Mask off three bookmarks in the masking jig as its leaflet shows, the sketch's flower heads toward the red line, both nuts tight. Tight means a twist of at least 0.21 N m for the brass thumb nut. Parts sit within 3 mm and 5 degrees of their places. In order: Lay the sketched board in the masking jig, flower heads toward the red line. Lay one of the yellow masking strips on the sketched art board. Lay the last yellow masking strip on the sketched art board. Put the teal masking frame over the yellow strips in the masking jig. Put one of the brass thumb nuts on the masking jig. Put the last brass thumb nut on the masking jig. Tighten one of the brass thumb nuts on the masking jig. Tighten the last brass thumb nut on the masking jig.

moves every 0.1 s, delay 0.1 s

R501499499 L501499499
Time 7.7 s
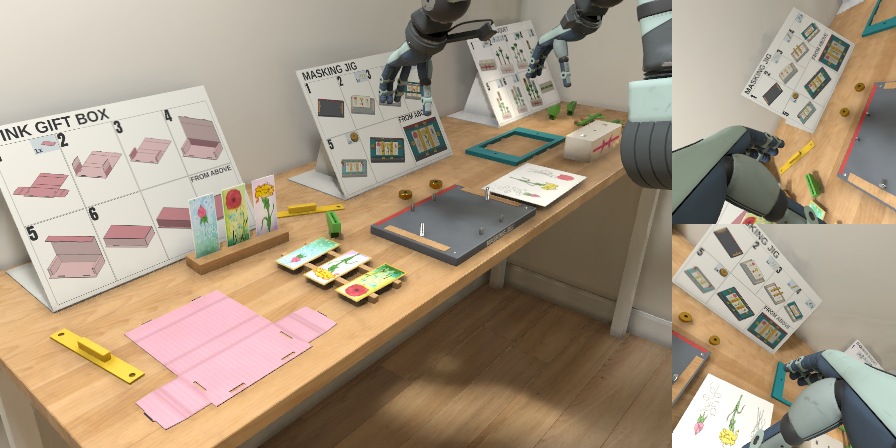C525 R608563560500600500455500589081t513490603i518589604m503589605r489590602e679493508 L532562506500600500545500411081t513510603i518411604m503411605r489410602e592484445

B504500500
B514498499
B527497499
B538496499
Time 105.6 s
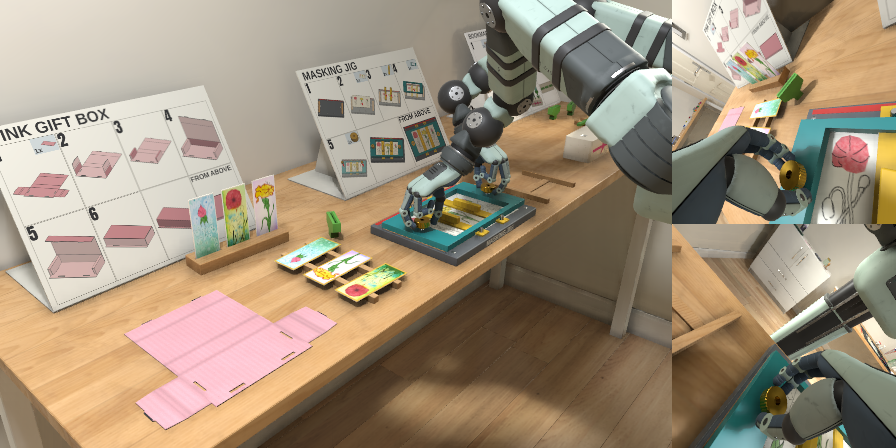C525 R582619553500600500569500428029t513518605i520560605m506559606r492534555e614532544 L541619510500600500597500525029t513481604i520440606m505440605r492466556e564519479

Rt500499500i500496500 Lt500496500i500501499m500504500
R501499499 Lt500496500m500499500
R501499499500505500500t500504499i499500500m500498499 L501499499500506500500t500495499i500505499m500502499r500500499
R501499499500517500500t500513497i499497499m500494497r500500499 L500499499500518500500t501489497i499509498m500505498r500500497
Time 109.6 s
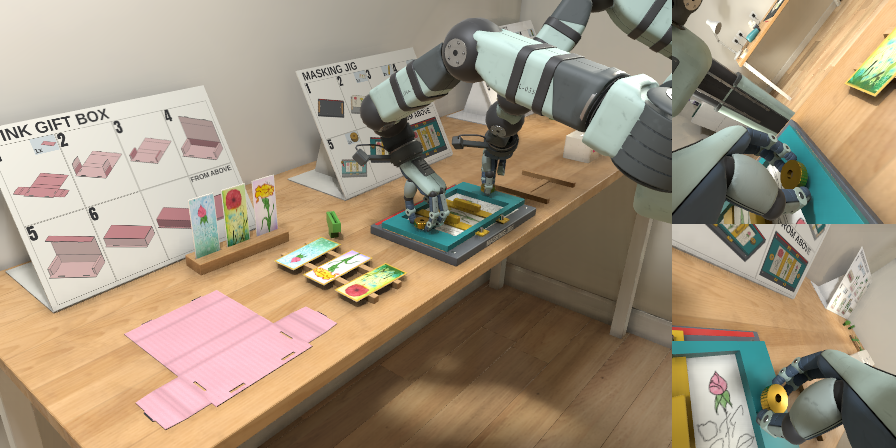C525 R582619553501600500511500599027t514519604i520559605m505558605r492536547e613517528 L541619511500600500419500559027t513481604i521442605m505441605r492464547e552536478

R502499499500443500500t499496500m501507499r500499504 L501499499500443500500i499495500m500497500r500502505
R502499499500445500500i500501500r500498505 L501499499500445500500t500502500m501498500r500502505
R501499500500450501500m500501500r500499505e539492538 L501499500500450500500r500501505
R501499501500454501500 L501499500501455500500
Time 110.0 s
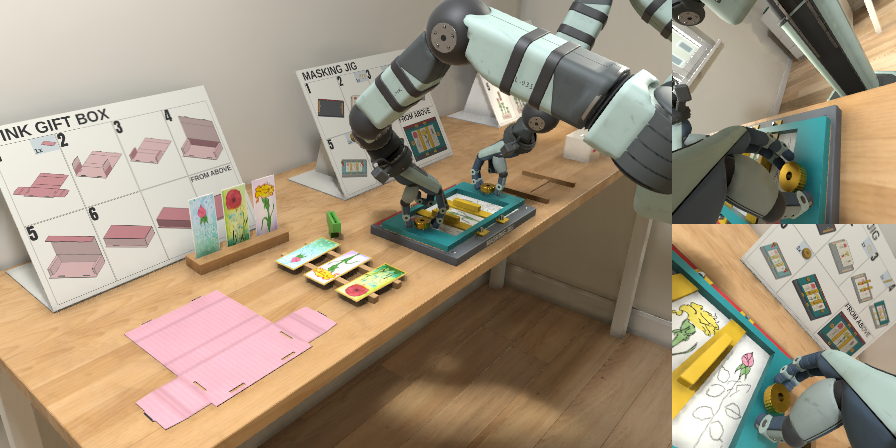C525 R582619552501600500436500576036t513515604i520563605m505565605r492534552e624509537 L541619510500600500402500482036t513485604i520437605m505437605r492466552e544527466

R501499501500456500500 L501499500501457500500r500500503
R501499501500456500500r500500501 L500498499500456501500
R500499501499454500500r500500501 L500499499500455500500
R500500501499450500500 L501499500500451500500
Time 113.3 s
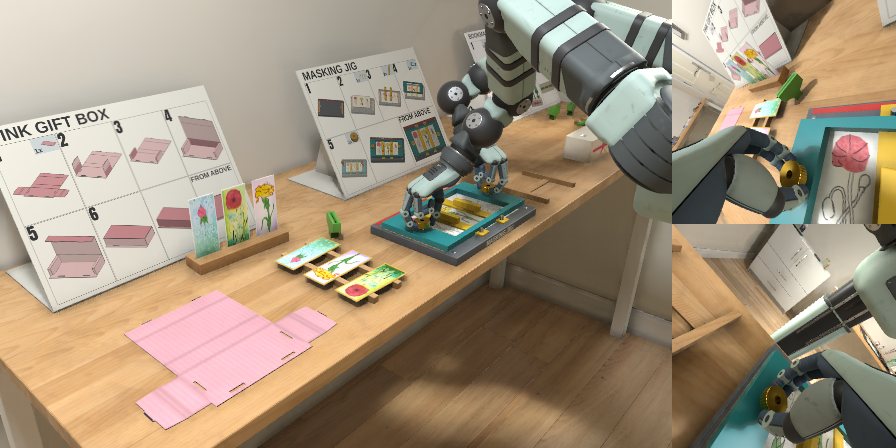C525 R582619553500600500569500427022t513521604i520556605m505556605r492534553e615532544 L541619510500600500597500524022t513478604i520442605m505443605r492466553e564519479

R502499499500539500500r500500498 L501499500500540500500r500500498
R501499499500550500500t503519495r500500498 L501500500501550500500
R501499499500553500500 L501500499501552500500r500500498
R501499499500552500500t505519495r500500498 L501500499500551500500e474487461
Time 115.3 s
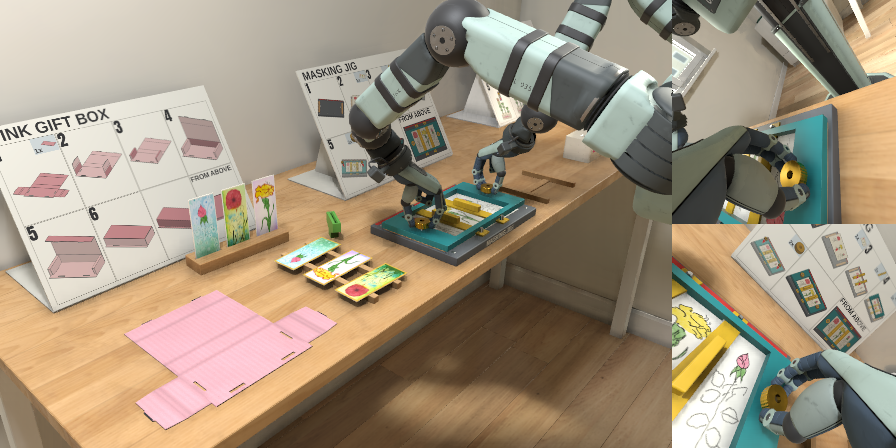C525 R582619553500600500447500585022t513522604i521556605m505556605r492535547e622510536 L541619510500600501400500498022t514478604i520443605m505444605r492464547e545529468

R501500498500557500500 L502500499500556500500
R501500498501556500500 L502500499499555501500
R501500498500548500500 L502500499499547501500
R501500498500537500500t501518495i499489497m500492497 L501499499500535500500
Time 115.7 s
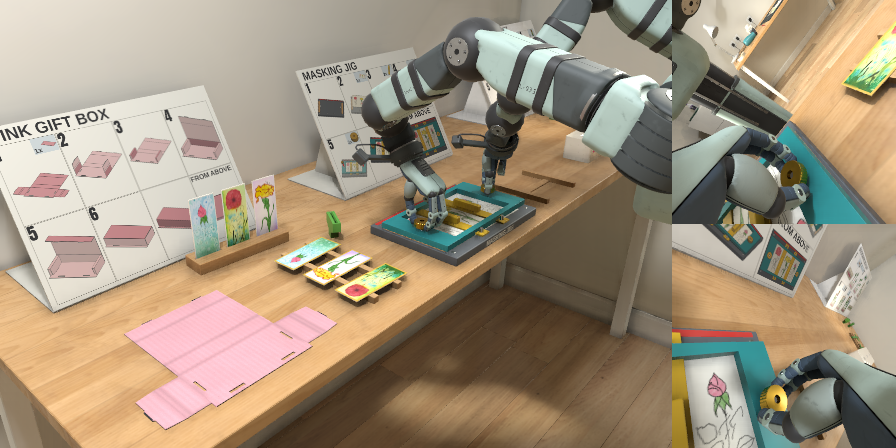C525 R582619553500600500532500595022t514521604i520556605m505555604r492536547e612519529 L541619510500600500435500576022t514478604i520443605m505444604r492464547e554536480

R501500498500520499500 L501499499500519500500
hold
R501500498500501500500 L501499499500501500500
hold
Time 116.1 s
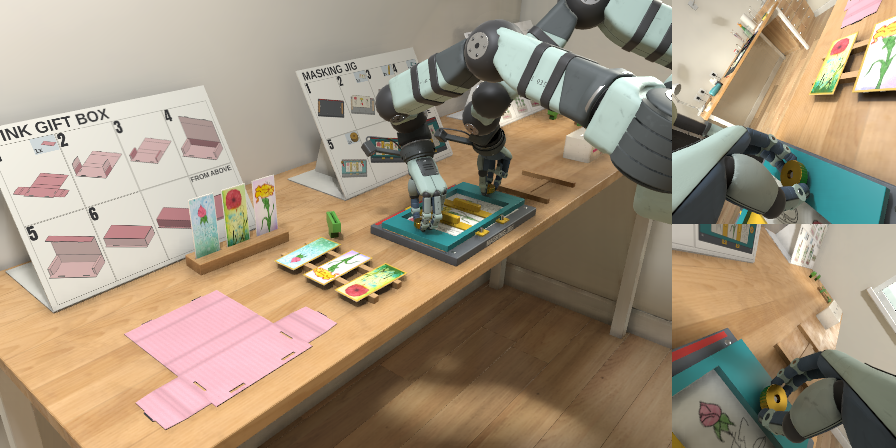C525 R582619553500600500562500578022t513521604i521556605m505556605r492536547e609524527 L541619510500600500463500593022t514478604i520443605m505444605r492464547e562537486

Lt499482495i498510497r500499500
Rt501513497i498492498m500494498 Lt499487496i499507498m500505498
R501500499500499500500t500504499i499498499m500498499 L501500499500499500500t500496499i500502499m500502499r499500500
R501500499500496500500t500499500i500501500m500501500 L501500499500497500500t501500500i500499500m500499500r500501500
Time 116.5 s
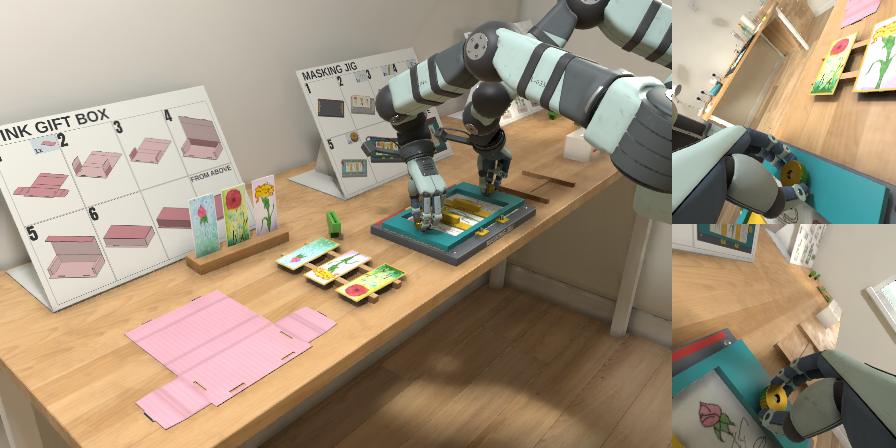C525 R582619553500600500563500578022t513522604i521556605m505556605r492536547e609524527 L541619510500600500463500593022t514478604i520443605m505443605r492464547e561538486

R501500498500491500500 L501499498500491500500t500501500
R501499499500482500500t500499500i500501500m500501500 L501499498501482501500t500501500i500499500
R500499500500465500500t500499500m500501500 L501500499501465501500t500501500m500499500
R500499500500450500500t500497500i500503500m500503500 L501500499500451500500t501503500i500497500m500497500
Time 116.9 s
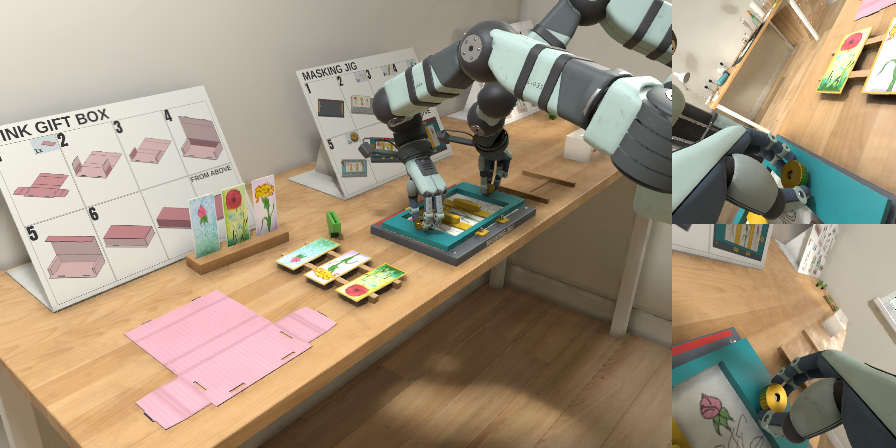C525 R582619553500600500552500586026t514520604i521558605m505558605r492536547e610522527 L541619510500600500451500587026t513480604i521441605m505442605r492465547e558537484

R501499499500443500500t499495500i500505500m500505500r500499503 L501499498500443499500t500505500i499495500m500495500r500501503
R501499499500443500500t499496500i499504500r500499504e525480521 L501499499500442500500i499496500r500501504
R502499499500444500500t499498500r500499504 L502499500500444500500t499502500r500501506
R502500500500445501500r500499505e533487532 L502499500501446500500r500501505
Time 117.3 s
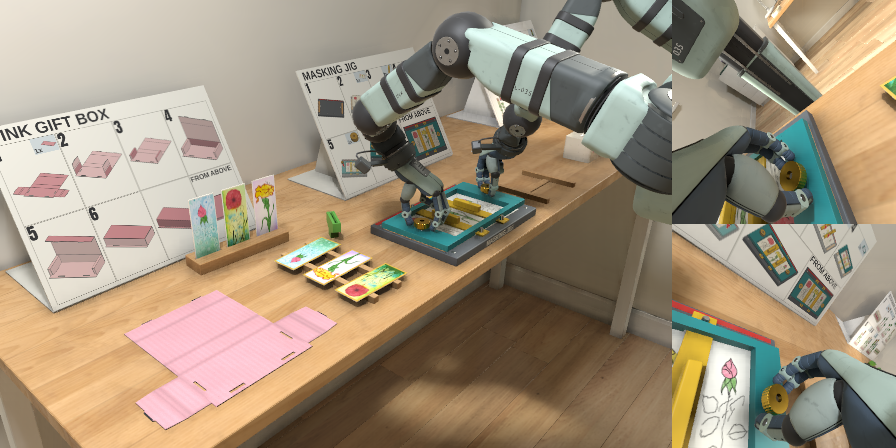C525 R582619553501600500478500597034t513516604i521563605m505562605r492535549e618512532 L541619510500600500404500529034t513484604i520437605m505437605r492466549e546532472

R501500500500450501500r500499504e532488527 L502499500501450500500r500500504
R500498501500454501500r500499504 L501499499500454500500r500500503
R500498501500456500500e536502536 L500499499500457500500
R501499501499455500500 L500499500501456501500
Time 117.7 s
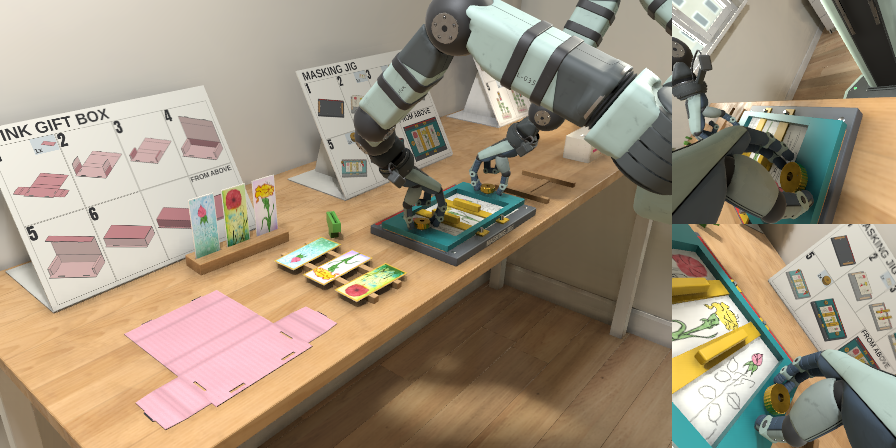C525 R582619553500600501418500557035t513515604i520563605m505563605r492534554e631507543 L541619510500600500410500457035t513485604i520436605m505437605r492466554e542522461

R501500501499454500500 L501499500501454501500
R500500501499450500500 L501499500500451500500
R500500501500445501500 L500499500500446500500
R501500500500443501500 L500499499500444500500
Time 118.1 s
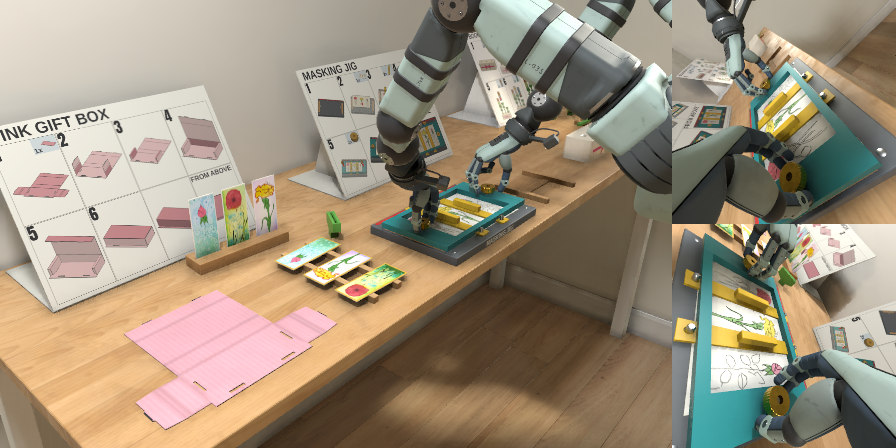C525 R582619553501600500400501495035t513515604i520563605m505563605r492534555e643511555 L541619510500600499456499410035t513485604i520436605m505437605r492466555e543514453

R501500500500443500500 L500499499501444501500
R501499500500446500500 L500499500501447501500e520490518
R501499500500449500500 L500500500500449501500e513499518
R501500499500451500500 L500500500500451500500e507508521
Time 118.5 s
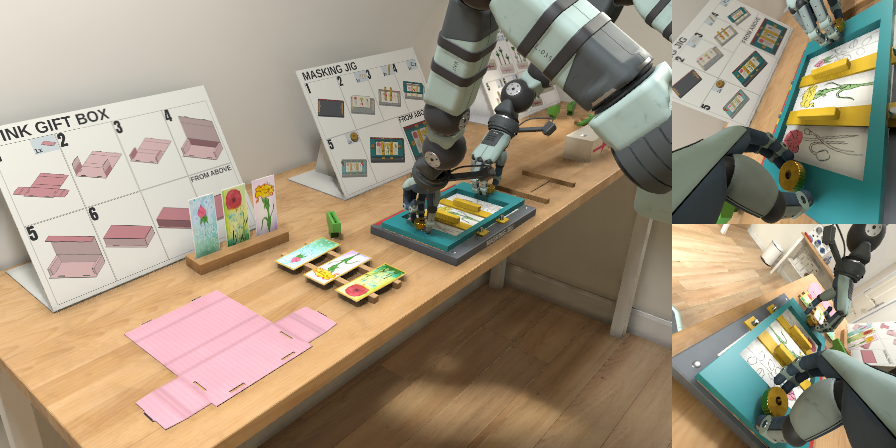C525 R582619553499600500435500424035t513515604i520563605m505563605r492534555e639518558 L541619510500600500534500406035t513485604i520436605m505437605r492466555e550508456

R501500499500452499500 L500499500500452501500e508514528
R501500499500451499500 L500498501500451501500
R501499499500449500500 L501499501500447501500
R501499499500446500500 L501499500500445501500
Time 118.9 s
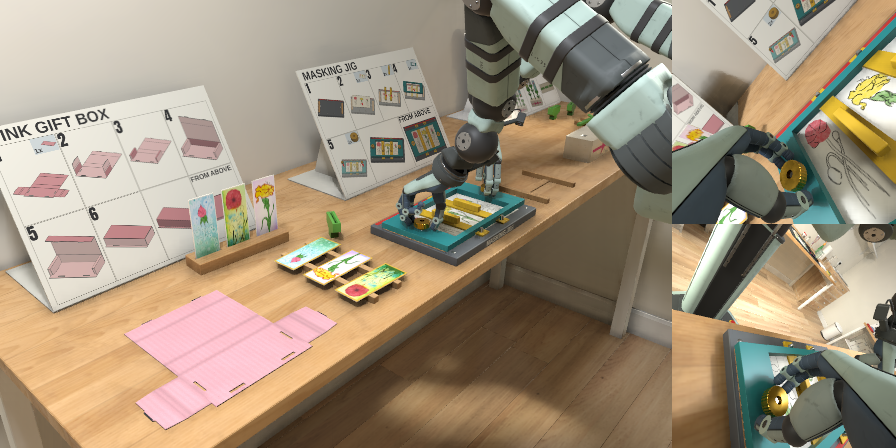C525 R582619553500600500500500400035t513515604i520563605m505563605r492534555e627527554 L541619510501600500586499449035t513485604i520436605m505437605r492466555e555511466

R501499499500451499500 L502500499500450500500e518520529
R500500497500461499500 L501500499500459500500
R500500498501478500500 L501500499500476500500
R501499499501492500500 L501500499500491500500
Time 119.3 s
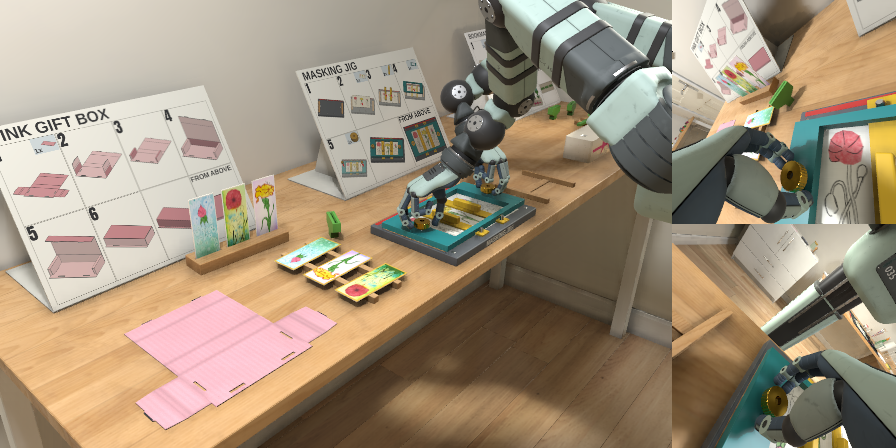C525 R582619553500600499564499423035t513515604i520563605m505563605r492534555e616534546 L541619510500600500599500516035t513485604i520436605m505437605r492466555e563518478

hold
R502499499500500500500
hold
Rt500501500i500499500m500499500 Lt500499500i500501500m500501500
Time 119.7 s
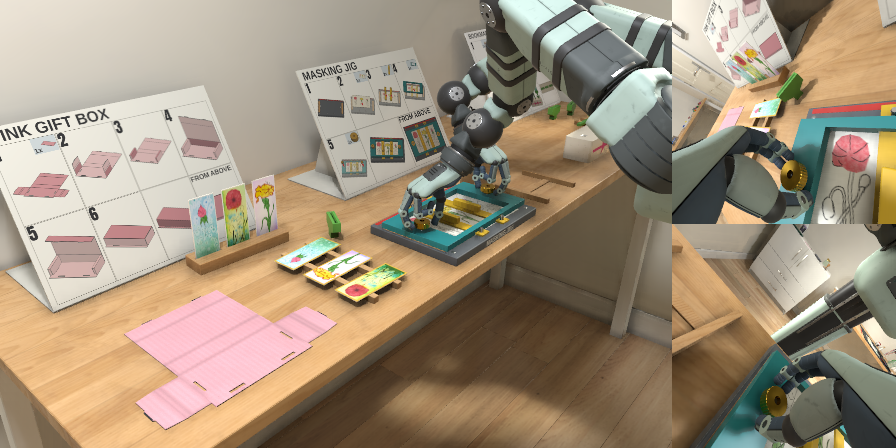C525 R582619553500600500570500428035t513515604i520563605m505563605r492534555e614534544 L541619510500600500597500524035t513485604i520436605m505437605r492466555e564519479

Rt500505500i500495500m500496500 Lt500496500i500505500m500504500
hold
Rt500505500i500495500m500496500 Lt500496500i500505500m500504500
Rt500499500i500495500m500496500 Lt500496500i500505500m500504500
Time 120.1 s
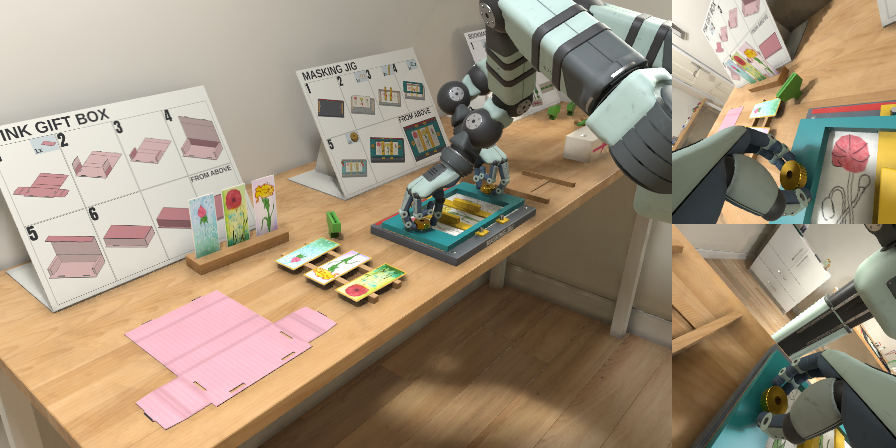C525 R582619553500600500570500428028t513518604i520559605m505560605r492534555e614534544 L541619510500600500597500524028t513481604i520441605m505440605r492466555e564519479

Rt500499500m500496500 Li500505500m500504500
Rt500503500i500499500m501500500 Lt500501500i500500499m500504500
Rt501509498i499498499m500498499r500500499 Lt500494499i499504499m500502499
Rt501514497i499495498m500496498r500500497 Lt501486497i499507498m500505498r500500498
Rt501512497 Lt501483495i499509498m500506497
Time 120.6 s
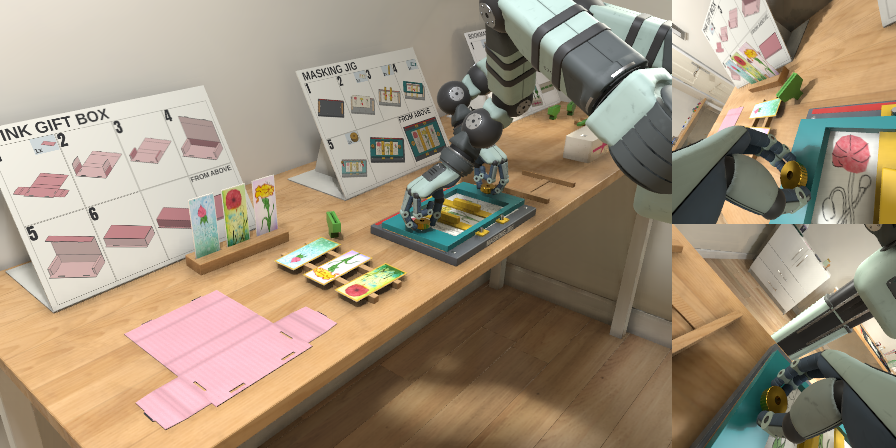C525 R582619554500600500569500428024t513520604i520556605m505557605r492534555e614534544 L541619510500600500597500524024t513480604i520443605m505443605r492466555e564519479

R501499498500502500500t500512497i499494498m500495498 L501499499500501500500r500500497
R501499498500511500500t500513497r500500498 L501499499500511500500t502484496i499510498m500508498
R501499498500524500500t501515496i499493498m500494498r500500498 L501499500500524500500r500500498
R501499498500539500500t501517496i499492498m499493498r500500498 L501499499500539500500r500500498
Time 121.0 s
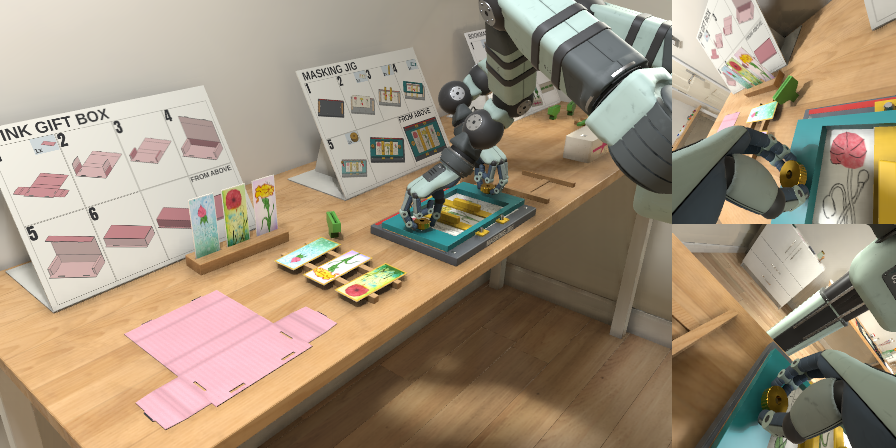C525 R582619554500600500561500421023t512520604i520555605m506557604r492534552e615533545 L541619510500600500599500514022t513478604i520443605m506443605r492466552e564518479

R501499498500550501500t502517495r500500498 L501499499500550500500
R501499498500553501500t502519495i499492498m499492498r500500498 L501500499500553500500t502483495i498510497m499508497r500500498
R501499498500551500500r500500498 L501500499501552500500e472489462
R501499499500549500500i499492498m500492497r500501498e531483515 L501500499501550500500r500500498e482488466
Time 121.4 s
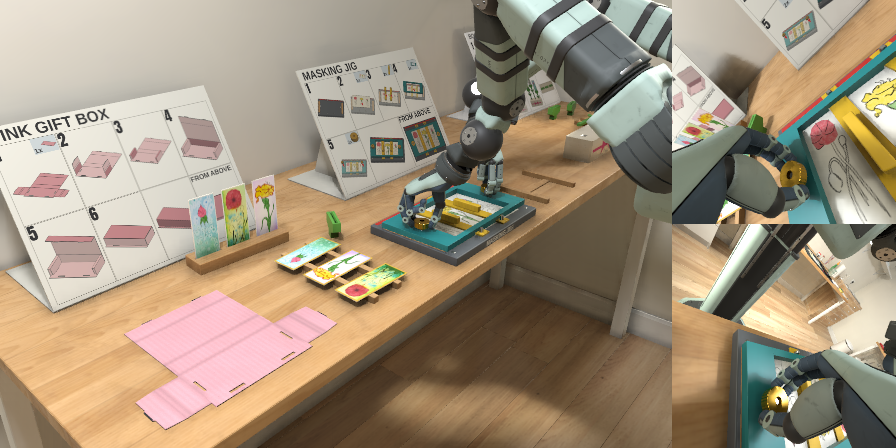C525 R582619553499600500506500400022t512521604i520555605m505556605r492534549e626527553 L541619510500600499590500456022t513478604i520443606m505443605r492466550e557512469

R501499499500548500500t503519494 L501500499500548500500t502482495i499511497r500499498e490490475
R501499499500548500500 L501500500500549500500t502481494e490497482
R500499499500551500500 L501500500500552499500
R500499499500553500500r499501499 L501500500500554499500r500499499
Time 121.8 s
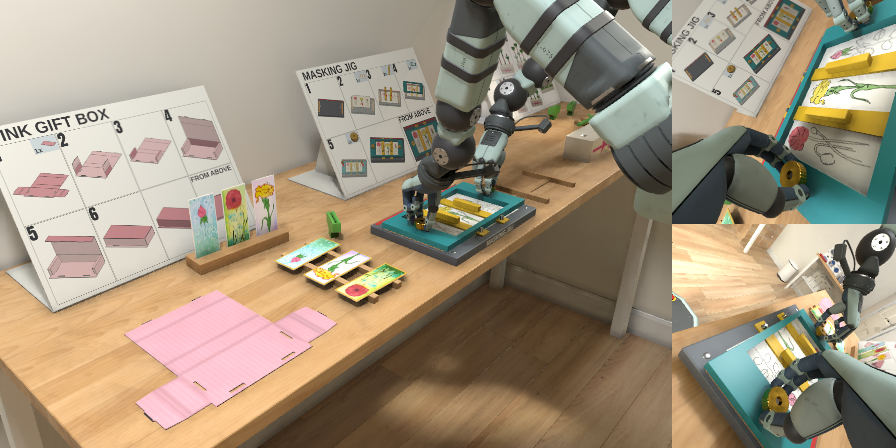C525 R582619553500600500439500420022t511521604i520555605m505557605r492535548e638519558 L541619510499600500540500408022t513478604i520443605m505444605r492465548e551507457

R501499499500555500500 L501500500500556500500
R501500499500555500500 L502500500500557500500
R501500500501555500500 L502500500500557500500
R502500499501554500500e484492486 L501500499500554500500
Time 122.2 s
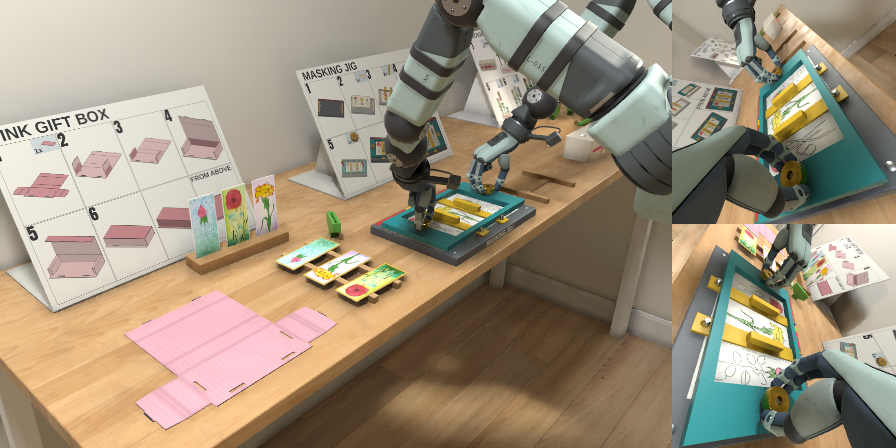C525 R582619553500600499400500497022t511522604i520555605m505557605r491536547e644512557 L541619510500600500453500411022t513479604i520443605m504444605r492464547e544513453

R502500499501550500500e478497484 L502500499500550500500
R502500500500546500500 L502500499500546500500
R502500499500545500500t504517495i498490497m500489496 L502499499500545500500
R502500499501546499500 L502500499500546500500
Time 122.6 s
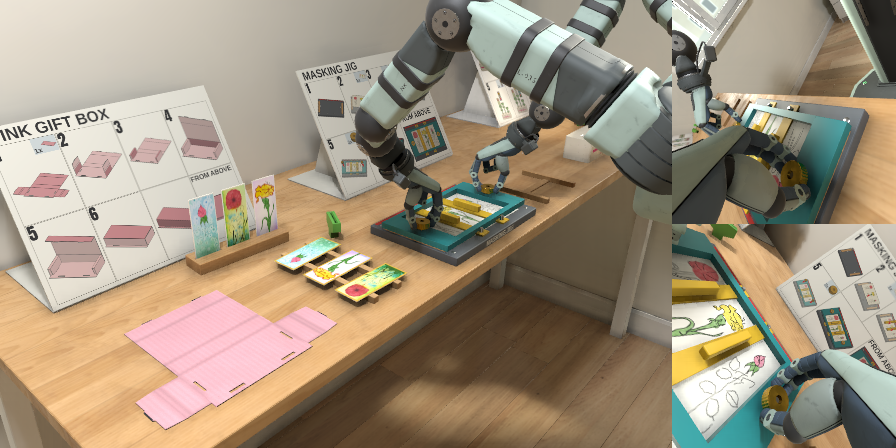C525 R582619553500600499417500556022t512522604i521556605m505558605r491536547e635509549 L541619510500600500410500456022t514478604i520443605m504444605r492464547e543522461

R501500499501548499500 L502500499499547500500
R502500499500552499500 L502500499499550500500
R502500499500555499500 L502500499500554501500
R502500499500557499500 L502500499500556501500t500481494r500499500
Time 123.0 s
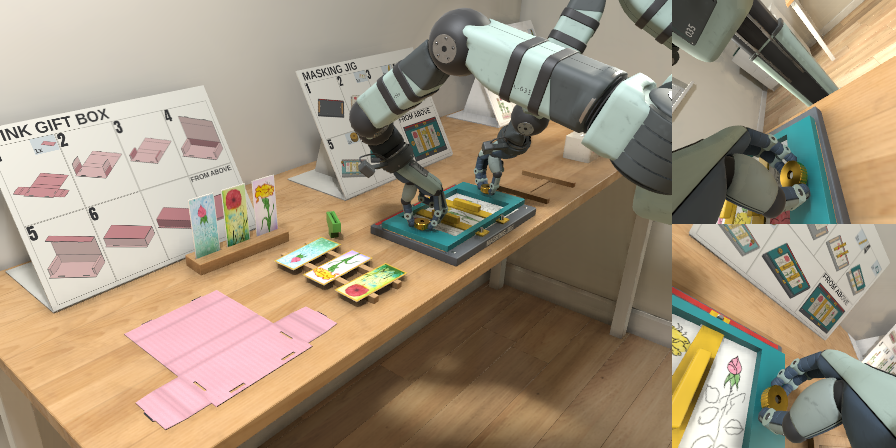C525 R581619553499600500471500596022t514522604i520556605m506557605r491536547e619512533 L541619510500600500403500524022t514478604i520443605m504444605r492464547e546532471

R502500499500557499500 L502500499499555501500
R502500498500549500500 L502500499499547500500
R502500498500538500500t500518495m499491497 L502499499500537500500
R502500498500521500500 L501499499500521500500
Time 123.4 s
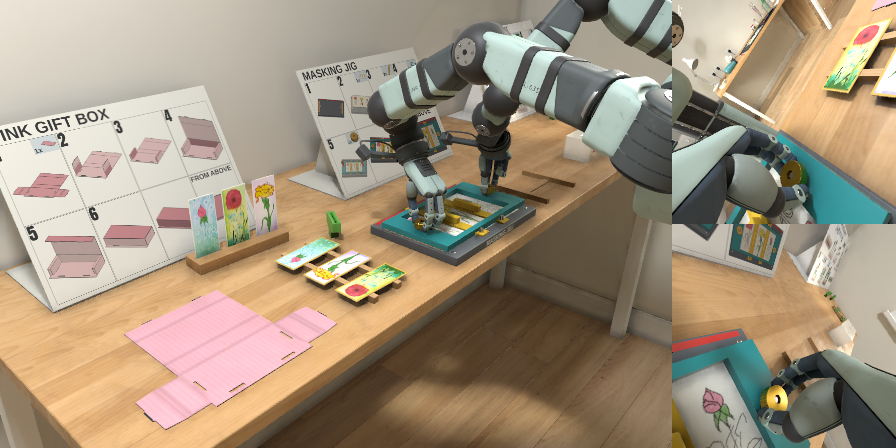C525 R581619553500600500553500585022t515522604i520556605m506556605r491536547e610521528 L541619510500600500452500588022t513478604i520443606m504444605r492463547e557538483

L501499499500508501500
hold
Rt499518495
Rt499513497i499492498m500494498 L501499499500499500500t500486496i498509498m501506498
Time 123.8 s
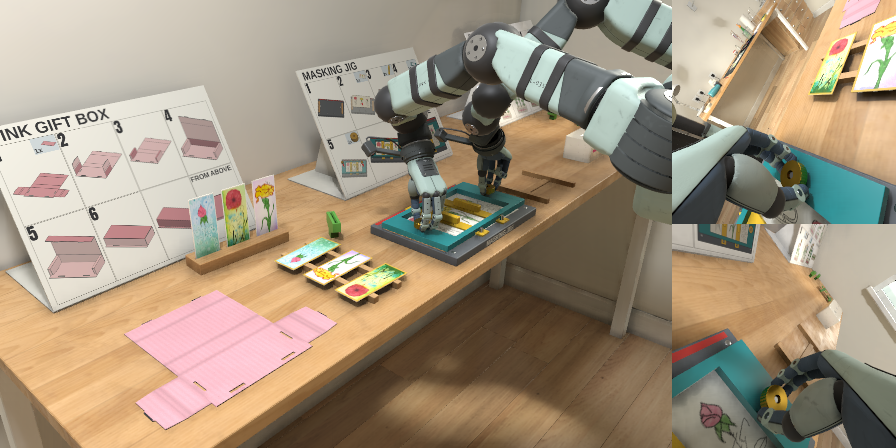C525 R581619553500600500563500578022t515522604i520556605m505556605r491536547e609524527 L541619510500600500464500593022t513478604i520443606m504444605r492463547e561538486

Rt500505499i500497499m500498499 Lt500495499i499503499m500502499
R501500498500497499500t500500499i500501500m500501500 L502500499500497500500t500501500i500499500m499500500
R501500498500491500500t500499500 L502500499500492500500m499500500
R501500499500482500500i499501500m500501500 L501500499501483500500t500501500m500499500
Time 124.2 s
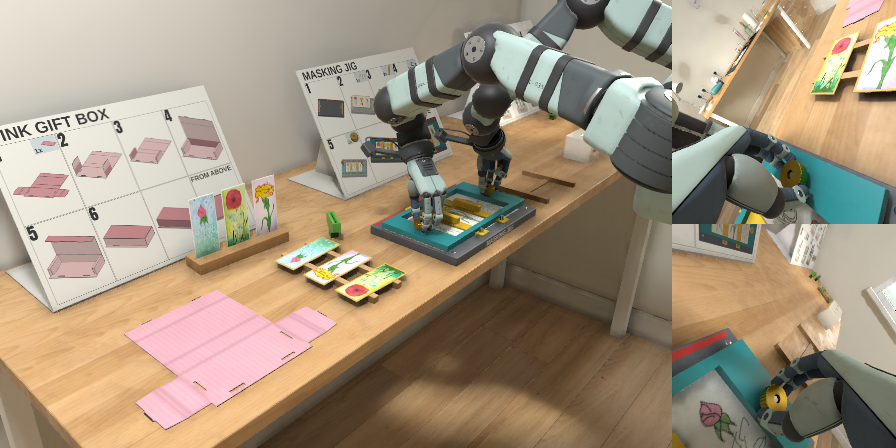C525 R582619553500600501561499579025t515520604i521557605m505558605r491536547e609524527 L541619511500600500461500592025t513479604i520441606m504443605r492463547e561538485

R501500499499466500500t499499500e510485506 L501499498501467500500t500501500i500499500
R501500500500451500500t500498500i500502500m500503500 L501499498500452500500t500503500i500497500m500497500
R500499499500443500500t499496500i500505500m500505500r500499502 L501499498500444500500t500505500i500495500m500495500r500501502
R501499499500441500500t499496500i500505500r501498505 L501500499500442500500t500504500m501496500r500502505
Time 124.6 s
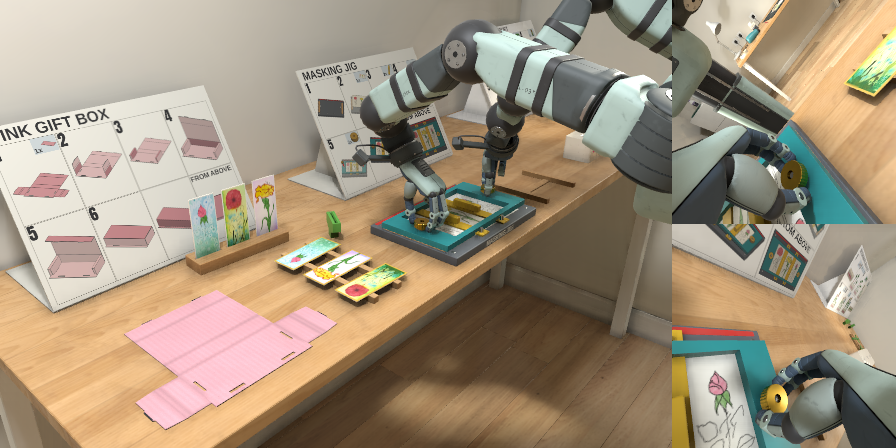C525 R582620553500600500511500599028t515518604i520559605m505560605r491536547e613518529 L541619510500600500419500559029t512482604i520439606m504441605r492463547e552536479

R502499499500443500500t498498500i500503500r501498507 L501499500500443500500r500502506
R502499500500445501500 L502499500500444500500m501499500r500501505
R501499500499450501500r500500504e533489529 L502499500501450500500r500501503
R501499501500454501500 L501499500501455500500i500501500r500501502
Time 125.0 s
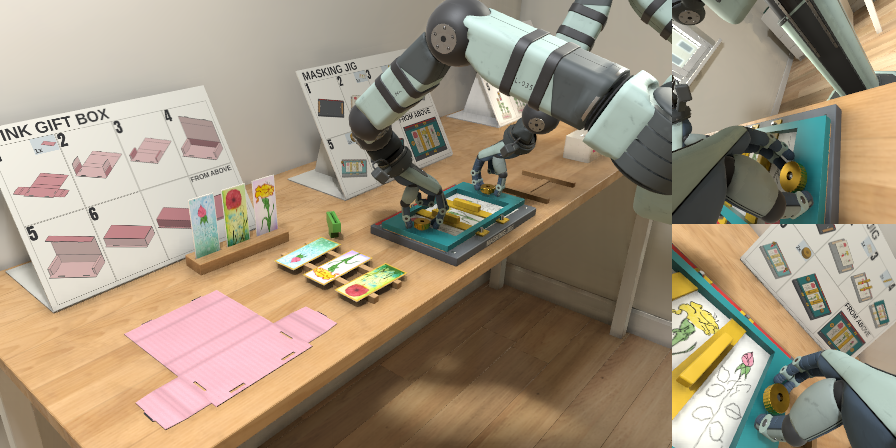C525 R582620553500600500436500577035t513516604i520563605m505563605r492534554e624509538 L541620510500600499402500481036t512485604i520436606m505437605r492466554e544528467

R500499500500456500500 L500499499501457500500
R500499500499455500500 L500499499500455500500r500500501
R500499501499454500500 L501499500500455500500
R501500501500450501500 L501499500500451501500
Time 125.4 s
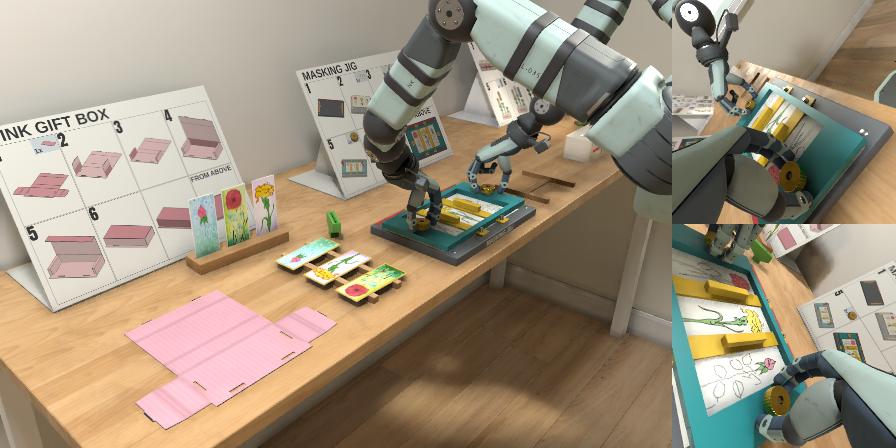C525 R582619553501600500403501523035t513516604i520563605m505563605r492534555e638509550 L541620510500600500433500426035t512485604i520437606m505437605r492466555e543518458

R501500500500445501500 L501499500500446501500
R501500500500442500500 L500499499500444501500
R500499500500443500500 L500499500501444500500
R500500500500446500500 L500500500501446500500e519490516
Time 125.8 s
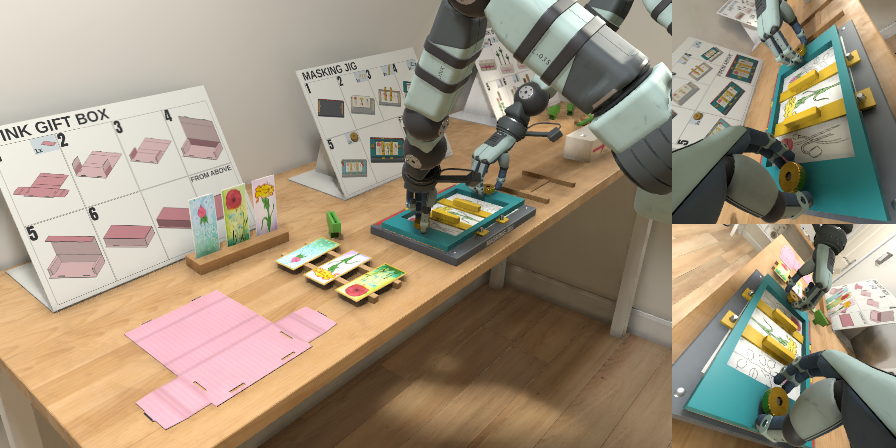C525 R582619553500600501415500448035t513516604i520563605m505563605r492534555e643515558 L541619510500600499503499400035t512485604i520437606m505437605r492466555e546510454

R501500500500449500500 L500500500500450501500e513498516
R501499500500451499500 L500499500500451501500e508506519
R501499499500452499500 L500499500500451501500e505515525
R501500498500451499500 L500499500500451501500e511518532
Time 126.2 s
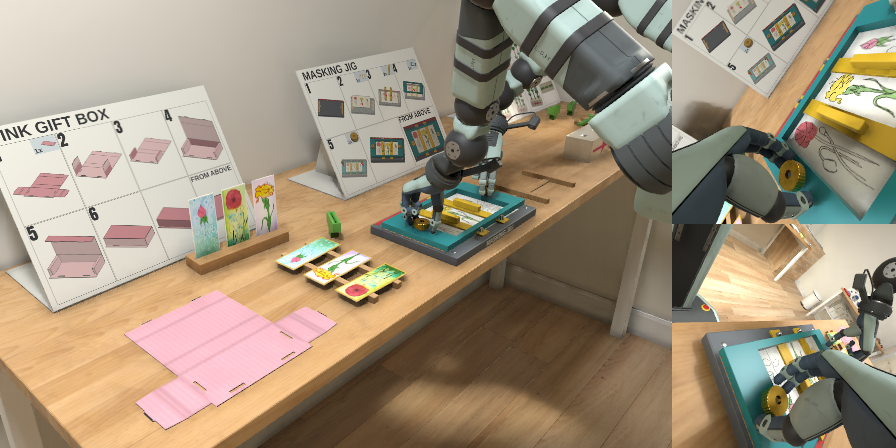C525 R582619553499600500472500404035t513516604i520563605m505563605r492534555e633522557 L541620510500600500569499427035t512485604i520437606m505437605r492466555e552508460

R501500499500449500500 L500499500500448500500
R501499499500446500500 L501499501500444501500
R502499499500451499500 L502500500500449501500
R501500498500460499500 L502500499500458500500
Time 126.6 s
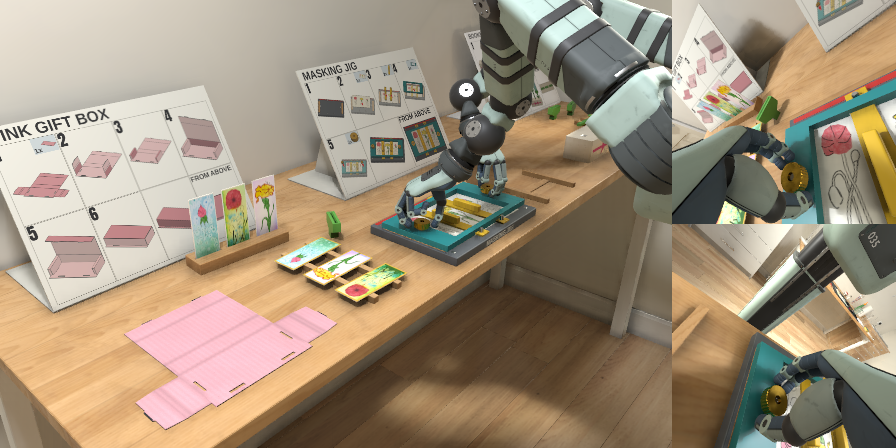C525 R582619553499600500545500411035t513516604i520563605m505563605r492534555e621530550 L541619511500600500600500493035t512485604i520437606m505437605r492466555e560515474

R500499498500475500500 L501500499500474500500
L501500499500490500500
hold
R502500499
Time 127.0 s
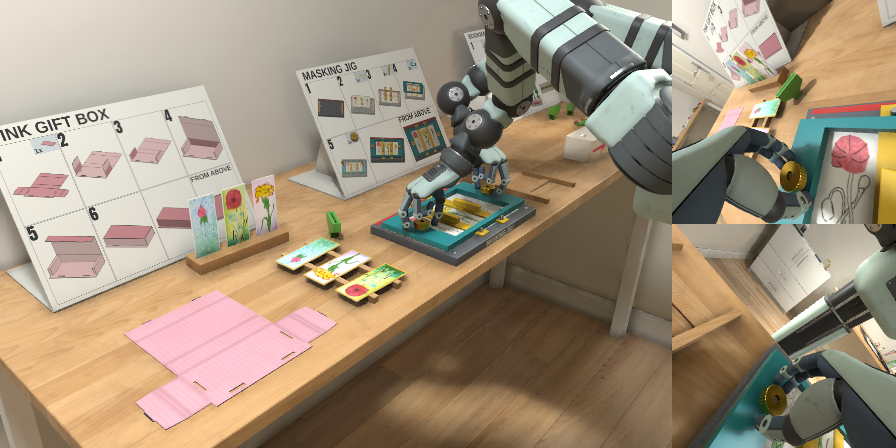C525 R581619553500600499570500428035t513516604i520563605m505563605r492534555e614534544 L541619510500600500597500524035t512485604i520437606m505437605r492466555e564519479

Rt500501500i500498500 Lt500499500i499503500m500501500
Rt500504500i500495500m500496500 Lt500495500i499506500m500505500
Rt500505500i500494500 Li500507500
R501499499i500494500m500496500 Lt500495500i500506500m500505500
